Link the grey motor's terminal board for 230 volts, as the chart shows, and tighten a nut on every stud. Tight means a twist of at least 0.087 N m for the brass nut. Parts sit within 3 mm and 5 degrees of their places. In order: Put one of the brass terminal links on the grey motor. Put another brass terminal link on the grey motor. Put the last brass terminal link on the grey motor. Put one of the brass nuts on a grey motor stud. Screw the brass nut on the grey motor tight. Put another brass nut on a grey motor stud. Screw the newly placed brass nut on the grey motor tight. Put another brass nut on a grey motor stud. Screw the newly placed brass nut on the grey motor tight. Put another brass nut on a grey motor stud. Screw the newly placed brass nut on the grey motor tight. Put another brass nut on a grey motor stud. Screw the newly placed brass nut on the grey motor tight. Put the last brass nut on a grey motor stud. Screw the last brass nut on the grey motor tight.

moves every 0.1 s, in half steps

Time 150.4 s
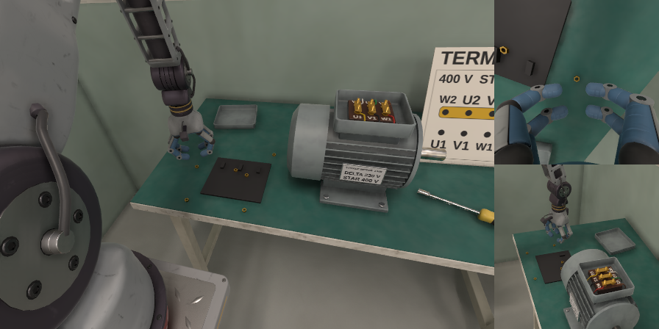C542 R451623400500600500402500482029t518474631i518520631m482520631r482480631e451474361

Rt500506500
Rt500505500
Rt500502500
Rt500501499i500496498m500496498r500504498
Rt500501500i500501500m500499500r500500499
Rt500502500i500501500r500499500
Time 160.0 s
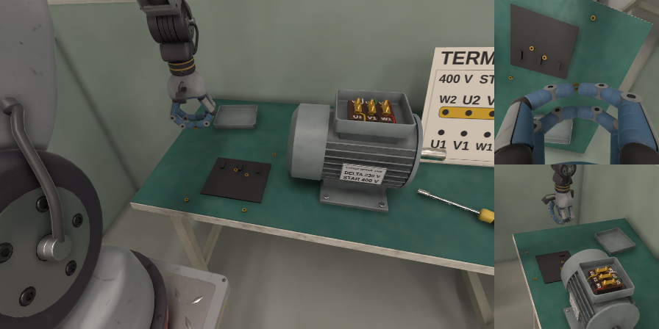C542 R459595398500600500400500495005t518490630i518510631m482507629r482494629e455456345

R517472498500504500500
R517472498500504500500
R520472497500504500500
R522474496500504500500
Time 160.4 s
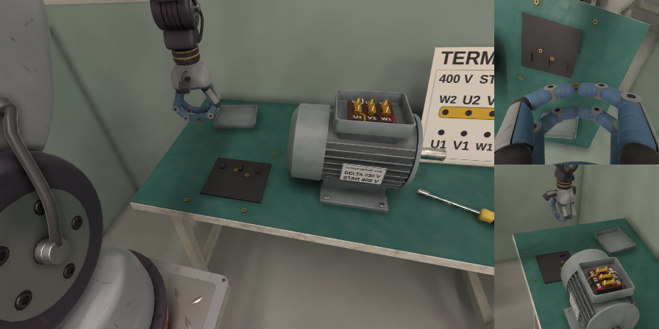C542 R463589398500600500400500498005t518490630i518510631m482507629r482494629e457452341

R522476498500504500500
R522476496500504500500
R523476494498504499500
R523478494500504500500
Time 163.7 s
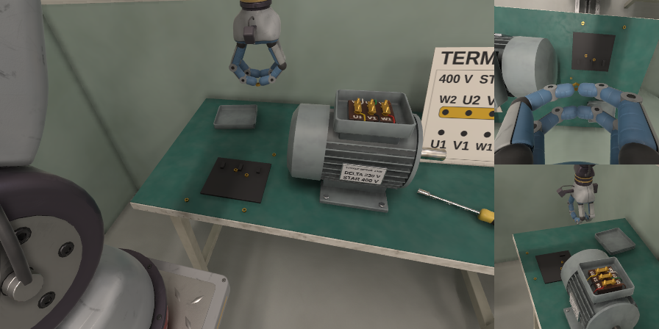C542 R503565391500600500401500517004t518490630i518510631m482507629r482494629e472443324

R513500498
R515500497
R520500497
R524500497
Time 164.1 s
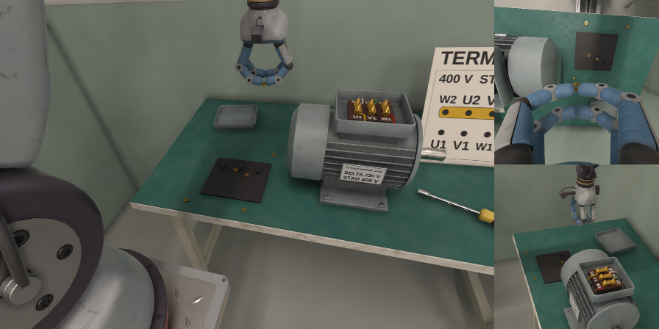C542 R506565390500600500402500518004t518490630i518510631m482507629r482494629e474443324

R529500497
R531500496500502500500
R534500496
R535500494
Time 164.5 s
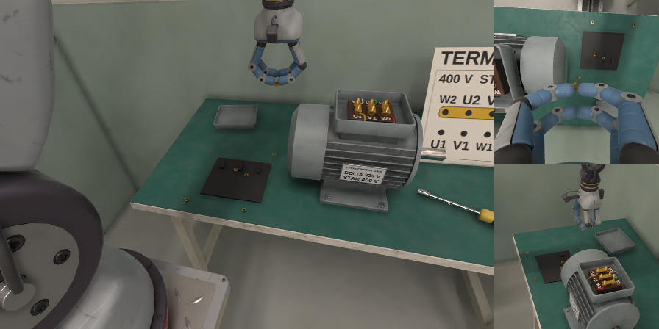C542 R513565389500600500402500519004t518490630i518510631m482507629r482494629e477444324

R535500494
R535500494500502500500
R534500496
R534500496
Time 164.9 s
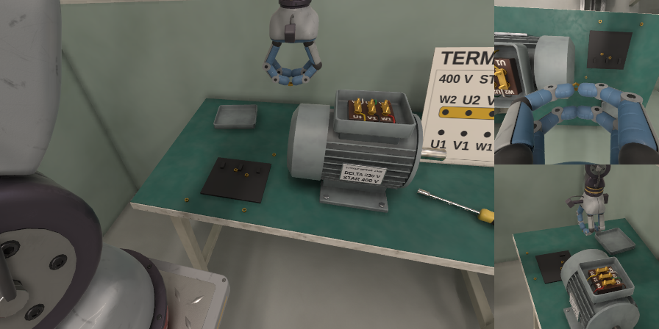C542 R521565388499600500402499520004t518490630i518510631m482507629r482494629e481445324

R534502496501502498500
R536502497
R536500497
R531500496498502499500
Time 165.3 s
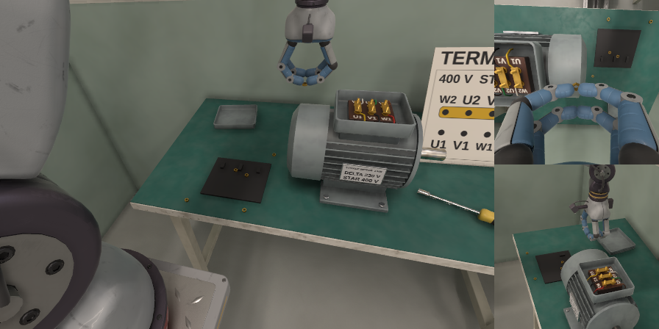C542 R528565387500600500402500520004t518490630i518510631m482507629r482494629e484447324

R532500495
R534500496
R535500494
R535500494500502500500
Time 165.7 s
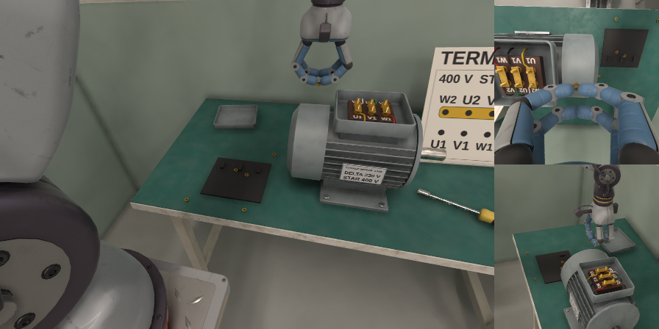C542 R536565386500600500402500521004t518490630i518510631m482507629r482494629e488449324

R534500496
R534502496
R534500496500502500500
R532498495
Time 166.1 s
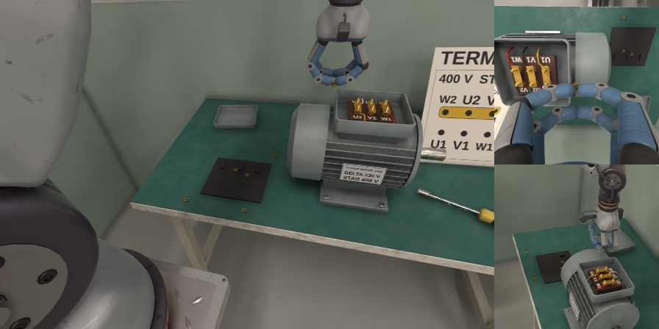C542 R543565385500600500403500523004t518490630i518510631m482507629r482494629e492451324

R531500496
R532502495
R534502496500502500500
R534502496
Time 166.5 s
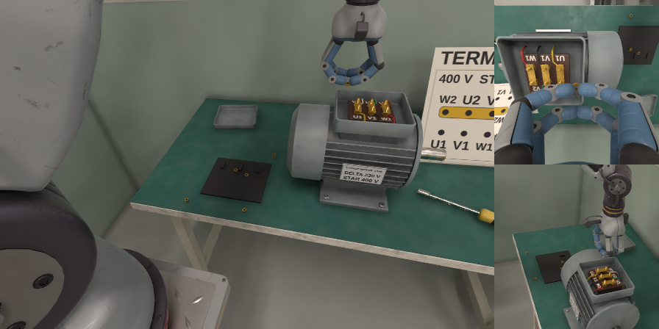C542 R550565384500600500403500524004t518490630i518510631m482507629r482494629e496453325

R534504496
R532504495501502498500
R532504495
R532504495
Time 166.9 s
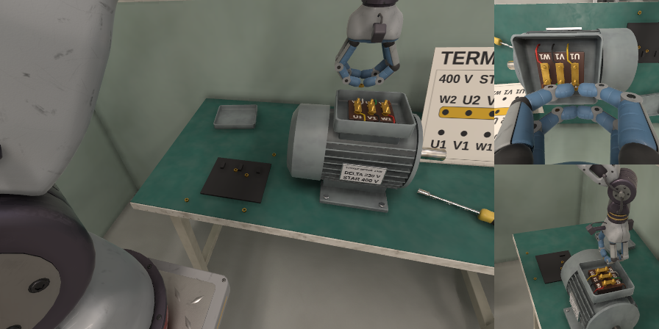C542 R557566383500600500403500525004t518490630i518510631m482507629r482494629e500455325

R532506495
R532506495500502500500
R532508495
R531510496
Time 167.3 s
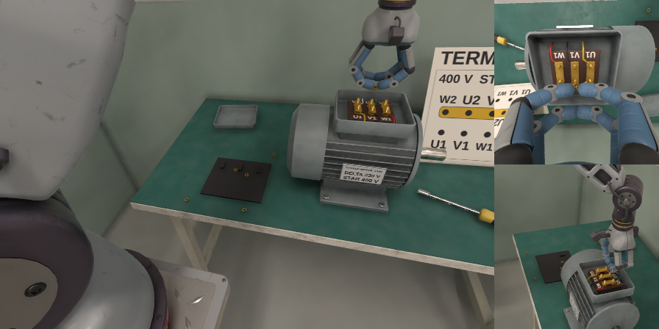C542 R564568382500600500403500526004t518490630i518510631m482507629r482494629e504458325

R529510497
R526506498
R522506498500502500500
R519504499
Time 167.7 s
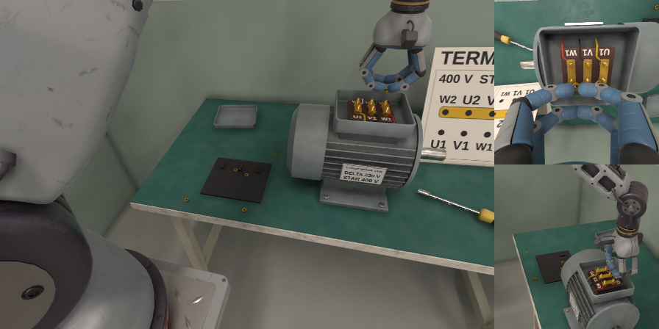C542 R569569381500600500404500526004t518490630i518510631m482507629r482494629e507461326

R514502499
R510502498
R505502498
hold
